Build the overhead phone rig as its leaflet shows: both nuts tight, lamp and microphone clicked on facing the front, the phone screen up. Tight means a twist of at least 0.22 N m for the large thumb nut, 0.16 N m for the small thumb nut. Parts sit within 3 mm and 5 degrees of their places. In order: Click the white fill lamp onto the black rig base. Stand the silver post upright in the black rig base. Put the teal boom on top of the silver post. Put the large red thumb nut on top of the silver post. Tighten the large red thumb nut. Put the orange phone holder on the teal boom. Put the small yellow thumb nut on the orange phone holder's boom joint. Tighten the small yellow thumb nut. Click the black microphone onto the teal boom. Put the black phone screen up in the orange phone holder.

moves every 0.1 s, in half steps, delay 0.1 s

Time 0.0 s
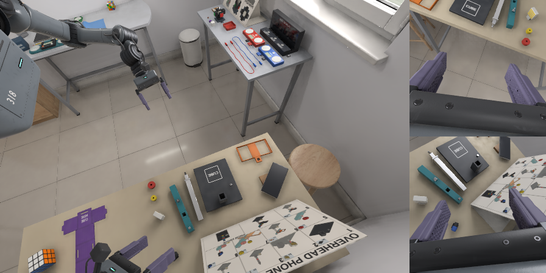C559 R457632253551568553586455475094e408511204 L435645385541568440417501444094e340601456

hold
R500496500 L500496500
R500484500e500484500 L500484500e500484500
R500468500e500468500 L500468500e500466500
R500456500e499456502 L500456500e500458500
R500450500e497450503 L500450500e502458501
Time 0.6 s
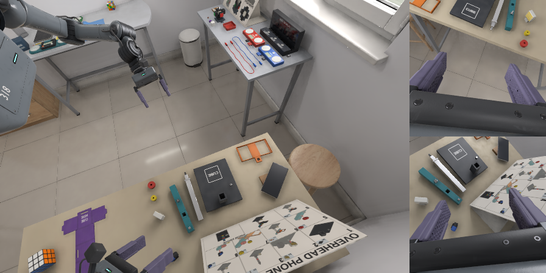C559 R457627253551568553586455475094e408507204 L435640385541568440417501444094e340597456

R500452500e497452503 L500452500e503458503
R500458500e500458500 L500458500e502460501
R500464500e501464498 L500464500e500462500
R500464500e501464498 L500464500e500462500
R500464500e501464498 L500462500e500462500
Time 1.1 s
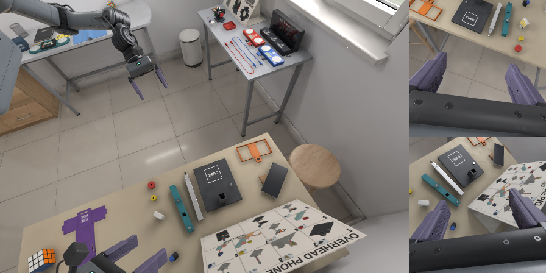C559 R457615253551568553586455475094e407494205 L435628385541568440417501444094e341586456

R500462500e500462500 L500462500e500462500
R500466500e501466498 L500466500e498464499
R500478500e504478495 L500478500e498468496
R500492500
hold
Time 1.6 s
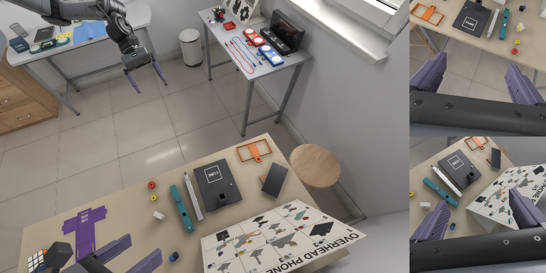C559 R457607253551568553586455475094e408485204 L435620385541568440417501444094e340576456

hold
hold
hold
hold
B503503497
B509507491
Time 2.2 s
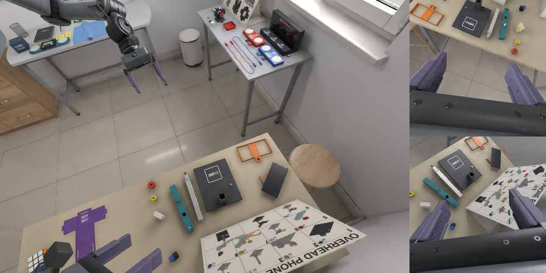C559 R457607253551568553586455475094e408485204 L435620385541568440417501444094e340576456

B514511485
B519516481
B524520476
B529523471
B534526466
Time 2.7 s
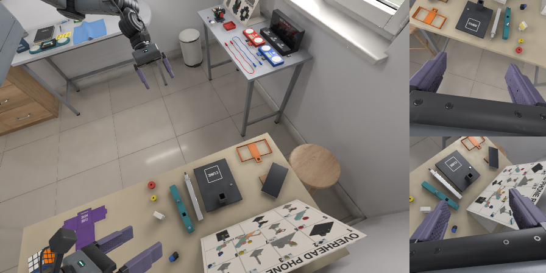C559 R457607258555568549584455469094e405485211 L444620390537568437413501450094e353576466

B538530462
B541533458
R502500501 B545535455
B548537452
B551539450
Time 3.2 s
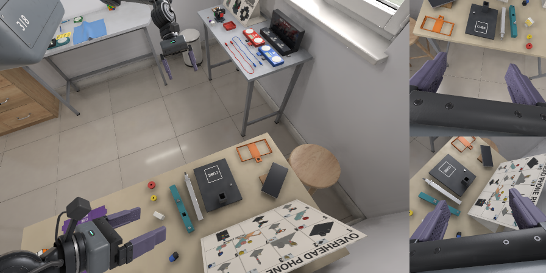C559 R459607266562568540578455456094e401485228 L468620400526568432406501465094e388576488

B553540447
B555541445
B556542445
B557543444
B556543444
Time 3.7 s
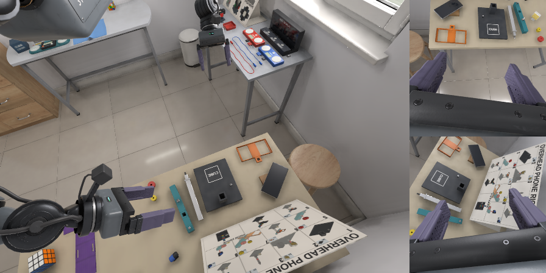C559 R465607277569568526567455441094e399485251 L501620406511568428401501485094e440576509

B556543444
B555542445
B554541446
B551539449
B549538451
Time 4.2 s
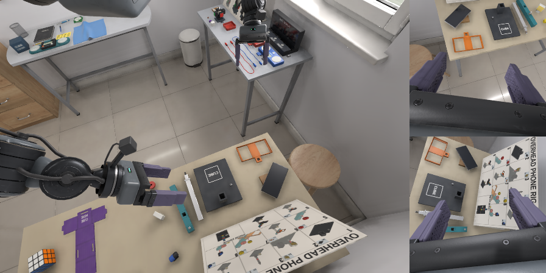C559 R472607287573568511553455428094e403485276 L534620405496568427400501506094e497575519

B546536454
B542533458
B538530462
B534527465
B530524469
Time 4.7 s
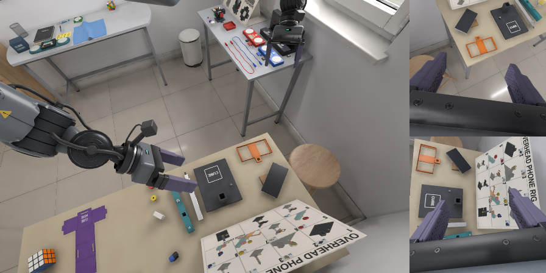C559 R479607294574568499540455420094e409485295 L560620400484568429403501523094e544575518

B525520474
B520516480
B515512485
B510508490
B505504495
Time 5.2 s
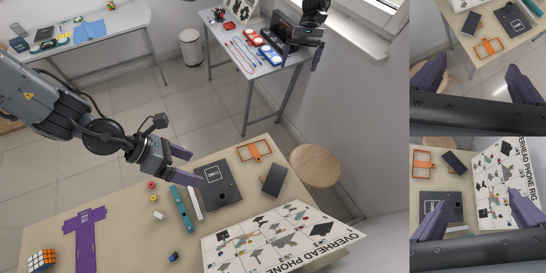C559 R483607297573568493533455417094e414485304 L573620396478568430405501531094e569575514

hold
hold
hold
hold
R485520496500502500460
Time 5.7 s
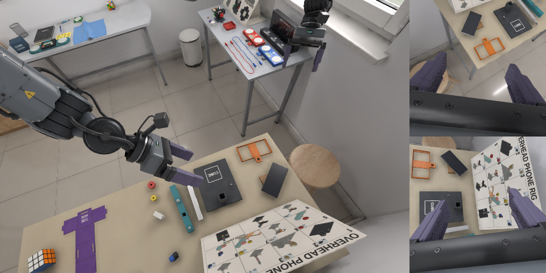C559 R483607297573568493533455417094e414485305 L573620395478568430405501531094e571575513

R468544492503504500460
R447572485510514500460
R434592479514524501500
R429600480519532503460
R429598480522536502471
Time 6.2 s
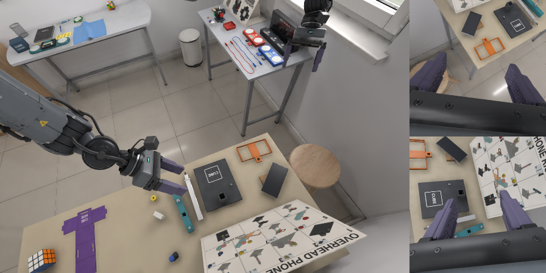C559 R471624293572569489522463410060e414498300 L573620395478568430405501531094e571575513

R429598483522538502500
R429600488520538501500
R429600485520538501500
R426598480521538499500
R425598477520540498500
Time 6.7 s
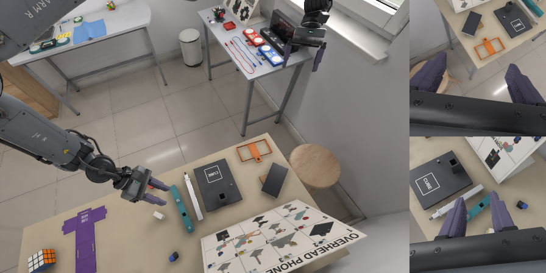C559 R451651288566573480488483402038e417524296 L573620395478568430405501531094e571575513

R427598481518540500500
R429598483517534498500
R434596479513526500500
R456580484507516501500
R481554489502508501500
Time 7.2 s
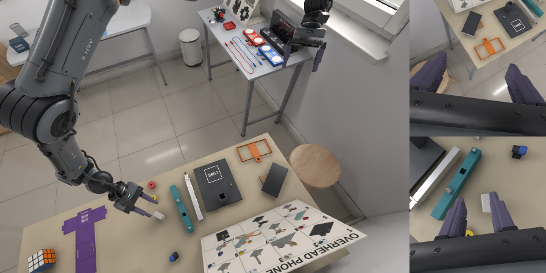C559 R433678283560575473460499408038e420554305 L573620395478568430405501531094e571575513

R494528492499504502500
hold
hold
hold
R501510498
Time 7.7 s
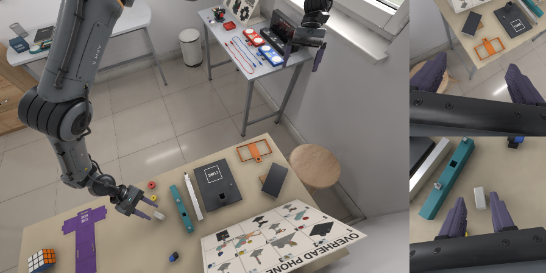C559 R432683282559576472458499409038e420563311 L573620395478568430405501531094e571575513

R505522497
R512534495
R516542490
R513536490
R507526495
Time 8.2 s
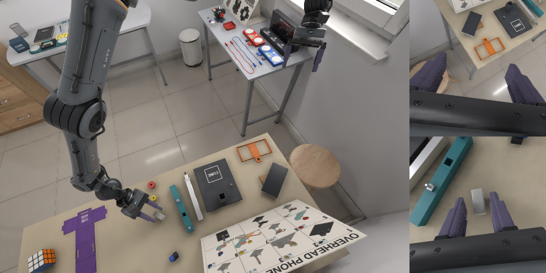C559 R435691280559575472458499409038e421571318 L573620395478568430405501531094e571575513

R501512496
hold
R500500497
R501500498500500500462
hold
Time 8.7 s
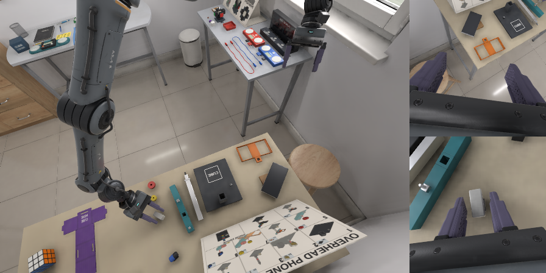C559 R435693279559576472458499409038e422576323 L573620395478568430405501531094e571575513

R500500500
hold
hold
hold
hold
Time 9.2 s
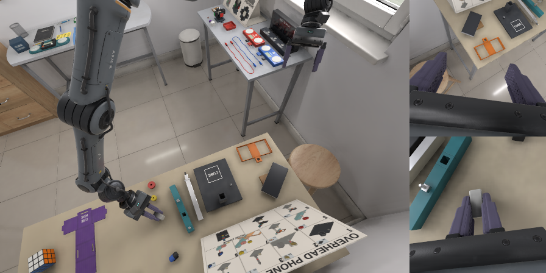C559 R435693280559576472458499409017e422576323 L573620395478568430405501531094e571575513

hold
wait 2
R503476500
R509454502
R535442508500494500500e516420412
R568444528500484500500e525418420
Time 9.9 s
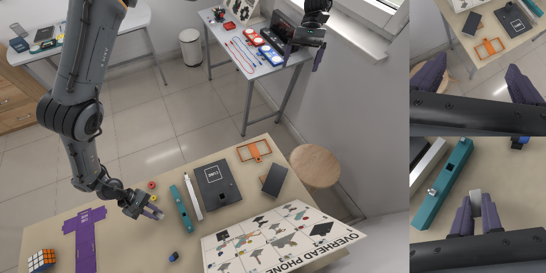C559 R437687280559576472459499409017e422568314 L573620395478568430405501531094e571575513

R596454541500476500500e524426437
R614468548503468500500e525444454
R620480550503462500500
R619486547501458498500
R617488547501458498500
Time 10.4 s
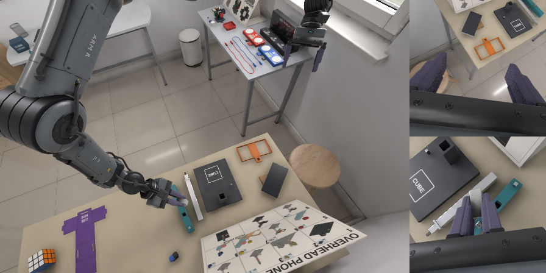C559 R465677292564576489484499401017e429550298 L573620395478568430405501531094e571575513

R617490550500460500500
R617492550500460500500
R616494552502460501500
R611504548502466501500
R606520544500472500500
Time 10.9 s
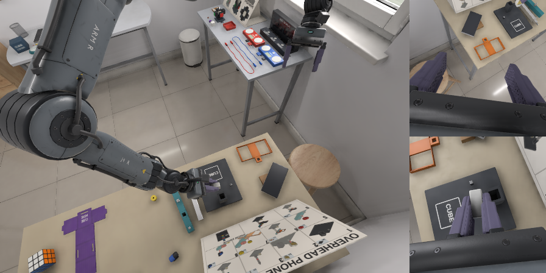C559 R496675305564576514522499402017e438547293 L573620395478568430405501531094e571575513

R577536533501482498500
R534544515500492500500
R503536505
hold
hold
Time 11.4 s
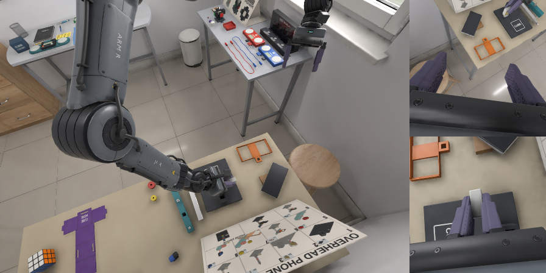C559 R509684311562576521533499406017e450556294 L573620395478568430405501531094e571575513

hold
hold
hold
R498510499
R498518499502500501500
R499518502
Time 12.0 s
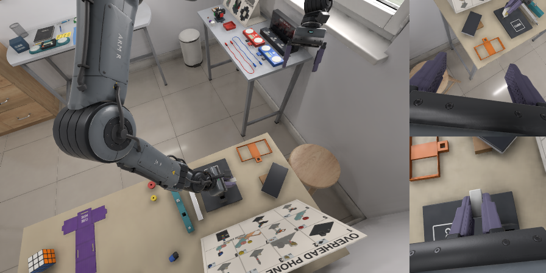C559 R509685311562576521533499406017e450557295 L573620395478568430405501531094e571575513

R500516500
R500516500
R500516500
R500512500
R500508500
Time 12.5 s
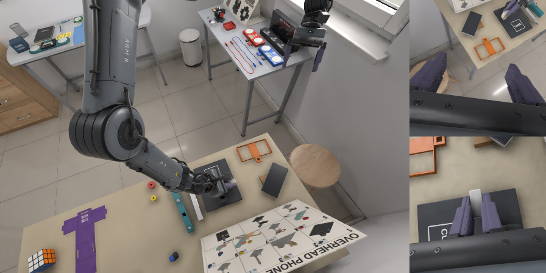C559 R509690311562576522533500406017e452561297 L573620395478568430405501531094e571575513

R500506500
hold
R501504498
R501502498
R501500498
R500498497
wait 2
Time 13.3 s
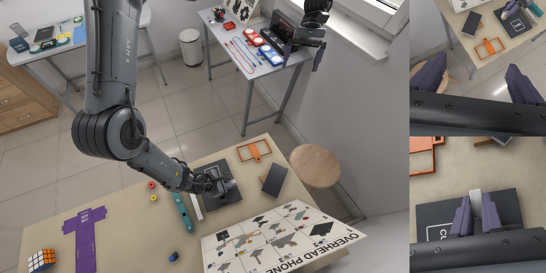C559 R509690311562576521533500406017e452562297 L573620396478568430405501531094e571575513

R500502497
R500506497500500500515
hold
hold
hold
R500504500
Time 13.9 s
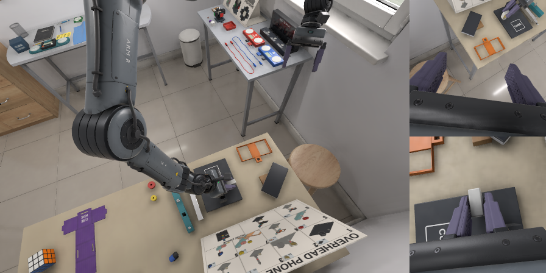C559 R509691311562576521533499406030e452562298 L573620395478568430405501531094e571575513

hold
R497496500
R491476498
R484454494500504500500
R469440487500528500500
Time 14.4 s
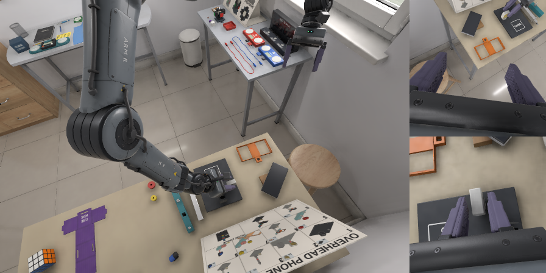C559 R508687311562576521533500405032e451561297 L573620396478568430405501531094e571575513

R454440483500554497500
R442462483501570496500
R441486480499578494500e463512516
R441504480498582493500e480534525
R437514482498582493500e486548533
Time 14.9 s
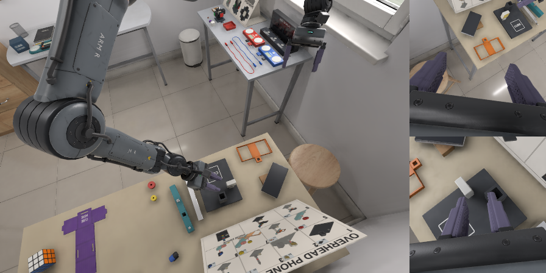C559 R495677305565574483476499403032e437553296 L573620395478568430405501531094e571576513

R432520485497582495500e489554538
R429520483495582496500e492554540
R425518484495580496500e492548538
R426516486495574496500e493540533
R441520487496552499500
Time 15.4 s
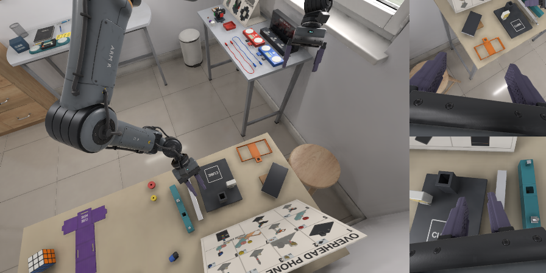C559 R476682300538571440416500446032e434565305 L573620395478568430405501531094e571576513

R462524487497526500500
R481518492500510500500
hold
hold
hold
R501512498
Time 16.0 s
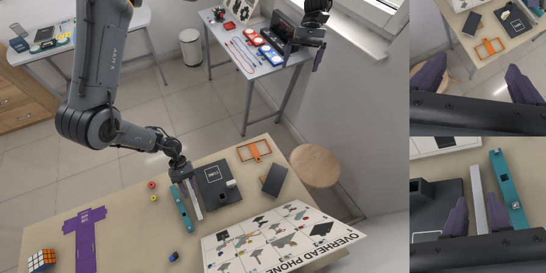C559 R469685298526570433407500463032e433570309 L573620395478568430405501531094e571576513

R502524494
R506538489
R509544486499500502500
R507538488
R504528493
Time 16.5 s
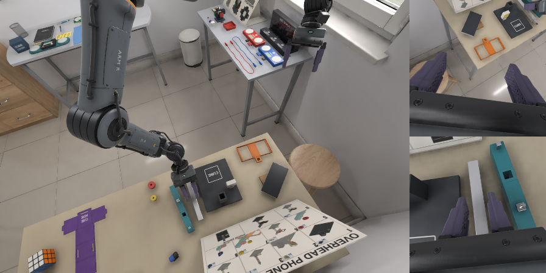C559 R470693296526569433407499463032e435574312 L573620395478568430405501531094e571576513

hold
R500504500
hold
R501500498500500500468
hold
hold
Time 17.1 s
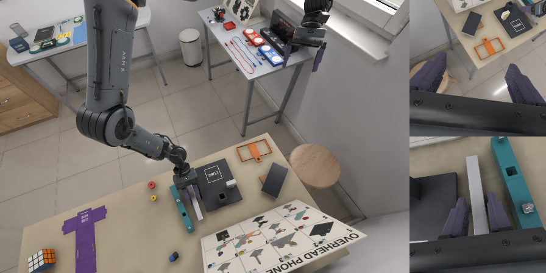C559 R470697295526569433407499463032e436577314 L573620395478568430405501531094e571576513

hold
hold
hold
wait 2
R500478503
R503456503504502495500
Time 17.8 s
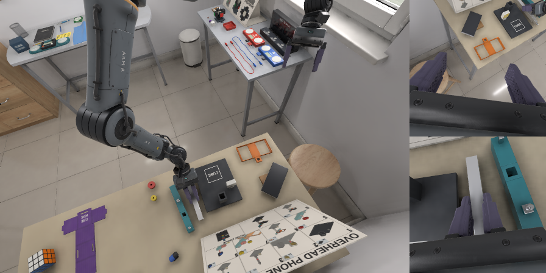C559 R470697295526569433407499463019e436577314 L573620395478568430405501531094e571576513

R520442498515510473500
R535436498526518449500
R538444498538524438500
R535456498549526434500
R534460500558528439500e482446472
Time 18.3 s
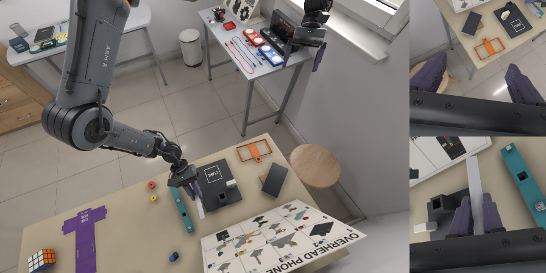C559 R476682295540571442409534478019e430564306 L573620395478568430405501531094e571576513

R533460501566528446500e487444471
R533460504571528452500
R530462507576528462500
R529460506581528471500
R530458501582530480500
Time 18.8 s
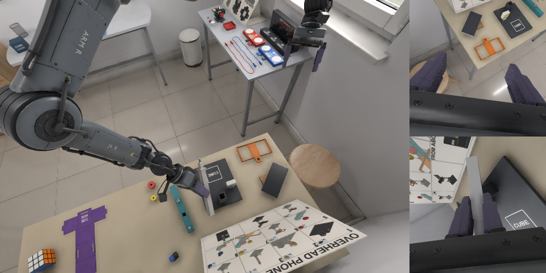C559 R485671295564572473437569536019e425549299 L573620395478568430405501531094e571575513

R529458503584530489500
R530462504585528498500
R537466502580528507500
R543476499572524513500
R533500498546514510500
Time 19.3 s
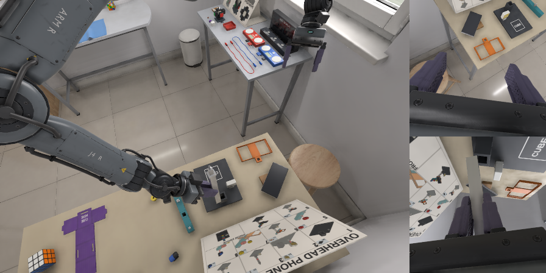C559 R494661296567573511461522589019e425537295 L573620395478568430405501531094e571576513

R518524500519506505500
R506524502
hold
hold
hold
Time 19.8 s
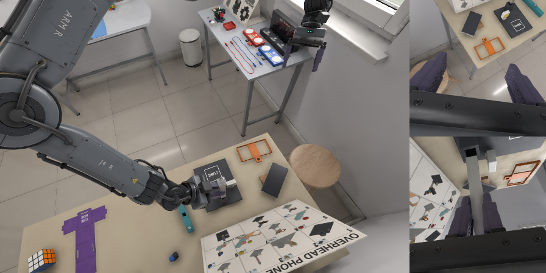C559 R499663296565573522467501594019e427541295 L573620395478568430405501531094e571575513

R498510499
R497518497502500501500
R497520500
R500518500
R500514500
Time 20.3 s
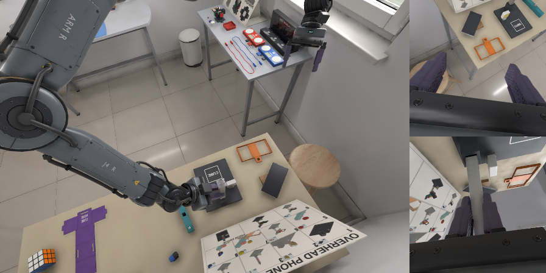C559 R498666295564573523467500594019e428543295 L573620395478568430405501531094e571575513

R500508500
R500504500
hold
hold
hold
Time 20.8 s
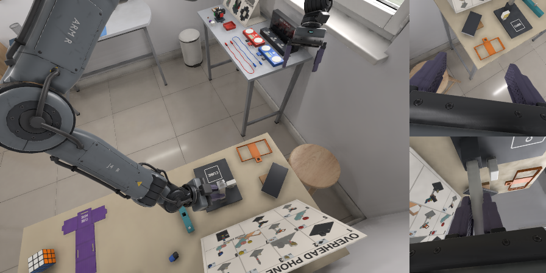C559 R498669295564573522467500594019e429545295 L573620395478568430405501531094e571575513

R498508499
R498518499
R497532497
R497540497
R497536497
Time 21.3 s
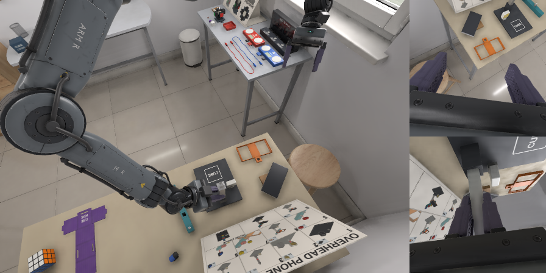C559 R498674295565573523467500594019e431549297 L573620395478568430405501531094e571575513

R497526497
Re510508500
R497506497
hold
hold
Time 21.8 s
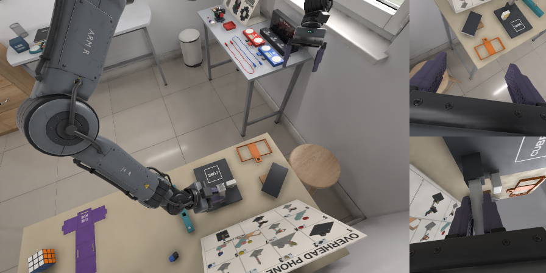C559 R498678295565572523467500594019e433554298 L573620395478568430405501531094e571575513

R497508497497502503515
R497508497497502503512
hold
hold
R503502500500500500500
R501498498
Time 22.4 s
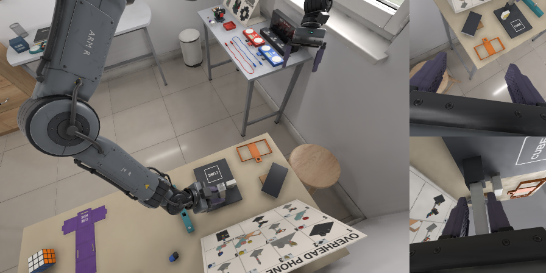C559 R498679295564573522468500595031e433554298 L573620395478568430405501531094e571575513

R487496494
R463494488
R446494481480492496500
R440496479448478488500
R446502481423468486514
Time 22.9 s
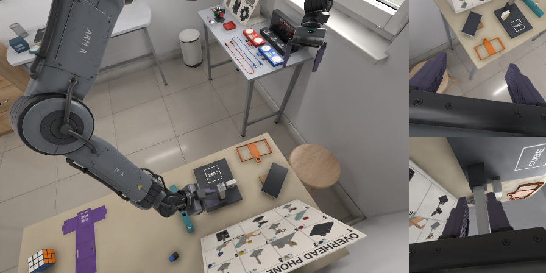C559 R491678292565574519465507594031e430552298 L573620395478568430405501531094e571575513

R457506486413464493500
R463508488408464502500
R463506488409464510500
R459506487411464523500e498516509
R459504484414464532500e505520507
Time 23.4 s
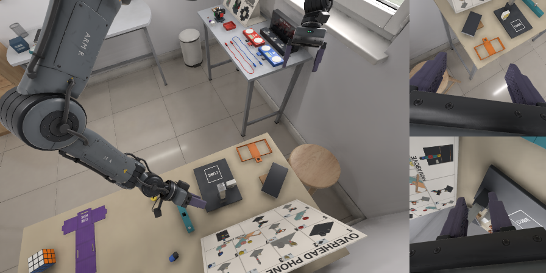C559 R479678288567572482440567544042e425554301 L573620395478568430405501531094e571575513

R462504484417464540500
R457508486422466550500
R453510485429466561500
R453508485437466567500
R459512484450472560500
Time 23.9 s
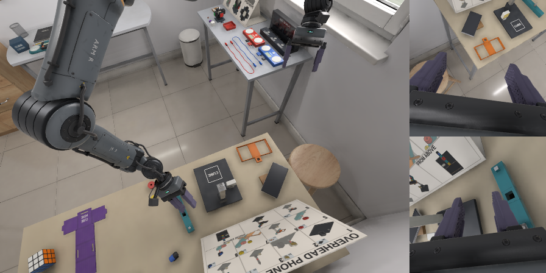C559 R467680284548570447412539472045e426558304 L573620395478568430405501531094e571575513

R469526487471482541500
R482524490486492523500
R492512494
hold
hold
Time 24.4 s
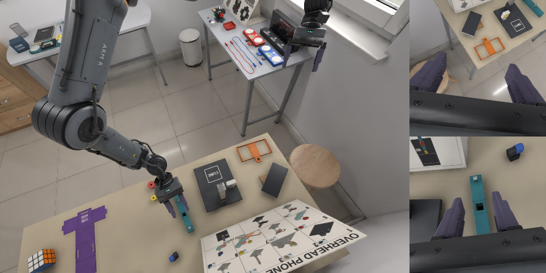C559 R460685281534568435412499453045e428563306 L573620395478568430405501531094e571575513

hold
R503510500
R504522495
R507534495
R506542492
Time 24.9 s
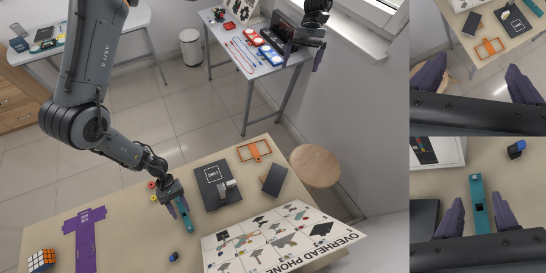C559 R460688280534568435412499453045e429565307 L573620395478568430405501531094e571576513

R506538492
R504526495
R503512497
hold
hold
